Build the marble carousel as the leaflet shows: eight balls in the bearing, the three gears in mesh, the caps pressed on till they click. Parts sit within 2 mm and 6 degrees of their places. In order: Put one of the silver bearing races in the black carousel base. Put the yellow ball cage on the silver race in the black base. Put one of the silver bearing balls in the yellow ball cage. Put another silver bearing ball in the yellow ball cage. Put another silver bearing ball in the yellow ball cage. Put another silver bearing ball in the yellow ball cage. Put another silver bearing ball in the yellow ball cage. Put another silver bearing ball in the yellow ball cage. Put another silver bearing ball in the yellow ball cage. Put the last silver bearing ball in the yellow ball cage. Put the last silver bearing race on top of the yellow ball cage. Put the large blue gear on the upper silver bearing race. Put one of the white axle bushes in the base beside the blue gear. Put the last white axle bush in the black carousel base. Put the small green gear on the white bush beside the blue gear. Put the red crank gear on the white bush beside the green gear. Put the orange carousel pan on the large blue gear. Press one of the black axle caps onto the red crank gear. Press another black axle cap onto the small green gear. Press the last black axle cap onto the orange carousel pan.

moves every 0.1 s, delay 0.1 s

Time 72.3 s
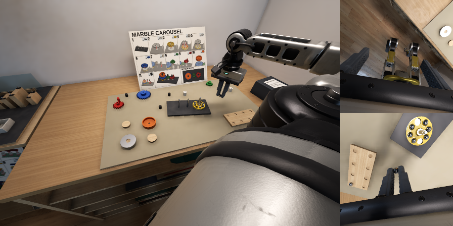C546 R555587362501600499425501566011e604530306 L429533255500600500570500571110e393500197 E454546

R462498508
R474499505
R487499503
hold
hold
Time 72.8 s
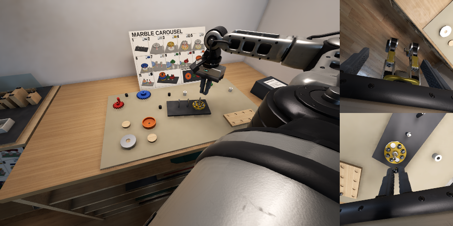C546 R539587365501600499425501566011e595531319 L429533255500600500570500571110e393500197 E454546

hold
R500507501501500500500
R500515502
R500522502
R500526501
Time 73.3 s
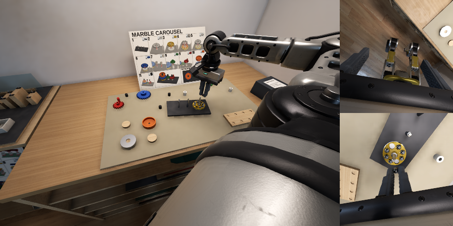C546 R539591365500600500425500566011e595531319 L429533255500600500570500571110e393500197 E454546

R500521500501500501500
R500513500
R500506500
hold
hold
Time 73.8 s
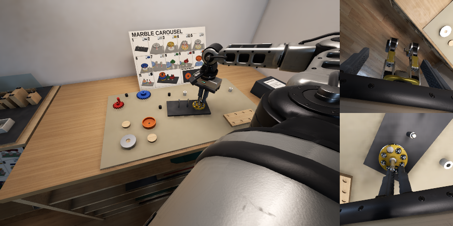C546 R539599366500600501425499566011e594531320 L429533255500600500570500571110e393500197 E454546

R500500500500500500515
R500500500500499500507
hold
hold
R500498500
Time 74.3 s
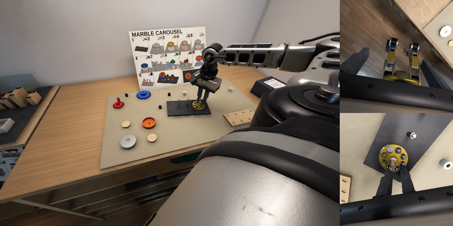C546 R539599366500600501424499565018e594531320 L429533255500600500570500571110e393500197 E454546

R500489500
R501479500
R502472499e503502497
R506471497e505503495
R519482492e513501485
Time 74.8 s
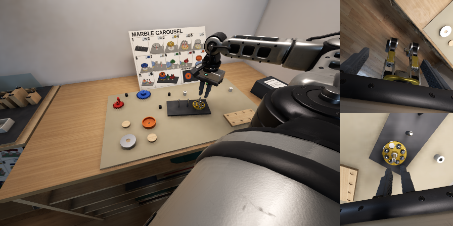C546 R540589365499600501424499565018e595530319 L429532255500600500570500571110e393499197 E454546

R534495486e521500473
R543503483e524500464
R547506482499501500505e523500460
R548507481e520500459
R549508481e517500458
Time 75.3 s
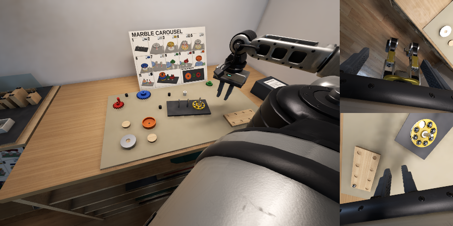C546 R561588357499600501425499566023e605531303 L429533255500600500570500571110e393500197 E454546

R549508481e513500459
R548508481e511500460
R548507481e507500462
R547507482500500500504e505500466
R538506485e502500475
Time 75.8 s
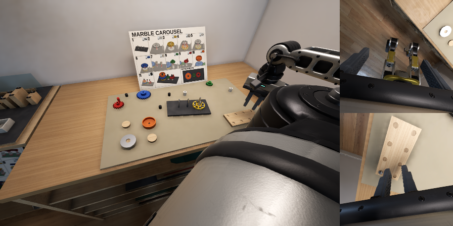C546 R588592346499600501425499566023e612531280 L429533255500600500570500571110e393500197 E454546

R526504490e501500484
R513502495500500499497
hold
hold
R499500500
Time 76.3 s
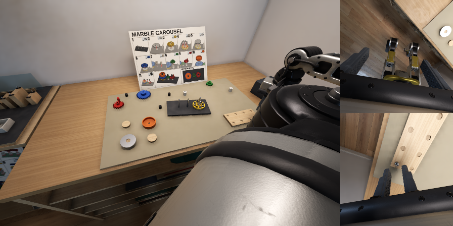C546 R598593342500600501425499566024e613531272 L429533255500600500570500571110e393500197 E454546

hold
hold
R500511500499500500500
R499521500
R499522500
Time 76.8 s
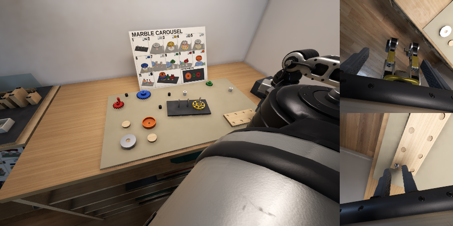C546 R598597342500600500425500566024e613531272 L429533255500600500570500571110e393500197 E454546

R500518500e500507502 Le500499500
R500510500
hold
hold
R500500500500500500476
hold
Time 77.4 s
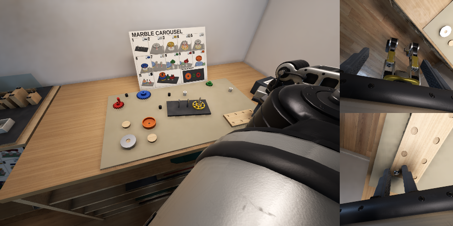C546 R597603342500600500425500566024e613534273 L429533255500600500570500571110e393500197 E454546

hold
hold
R500499500
R500491500
R498481500
R489475502
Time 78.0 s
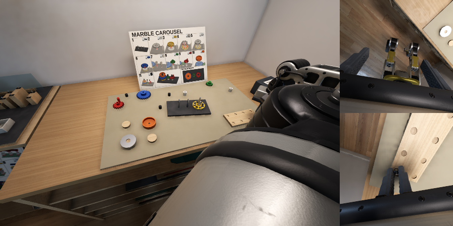C546 R597602342500600500425500566011e612533273 L429533255500600500570500571110e393500197 E454546

R477474505e500496509
R465482508e500500518
R456490510e498501526
R452494511
R451495511500500500500
